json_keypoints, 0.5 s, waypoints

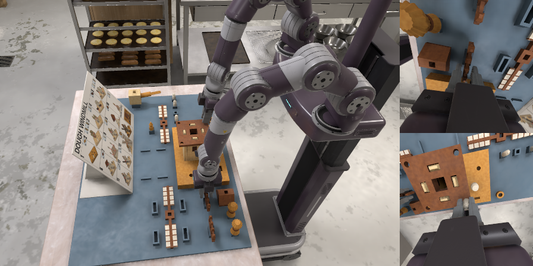R 404 -50 1086, 14 -1 -99, 1 -100 1, 15. L 432 204 953, -2 1 -100, 100 2 -2, 24. Base. Camera 572 759 1914, -12 -66 -74, -99 13 5
{"right": {"points": [387.3, -49.5, 1204.6, 403.7, -32.7, 1085.7, 403.9, -67.6, 1085.9]}, "left": {"points": [434.1, 202.6, 1072.7, 454.1, 204.1, 952.3, 409.8, 203.3, 953.1]}, "base": [0.0, 0.0, 0.000]}

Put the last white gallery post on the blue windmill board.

{"right": {"points": [390.2, -53.2, 1237.6, 407.9, -41.0, 1118.7, 405.6, -69.6, 1118.9]}, "left": {"points": [433.7, 202.4, 1117.9, 453.9, 203.8, 997.6, 409.6, 203.0, 998.3]}}
